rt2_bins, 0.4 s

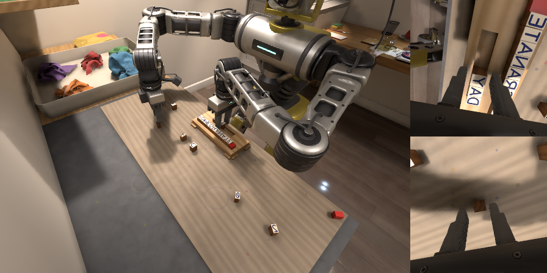R 445 -165 63, 0 0 -100, 20 98 0, 31. L 272 -1 50, 0 0 -100, 100 1 0, 33. Base. Camera 640 348 513, -43 -53 -73, -78 62 2

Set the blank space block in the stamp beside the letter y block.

0 128 128 128 128 128 128 183 131 135 156 128 128 119 193 128 128 128
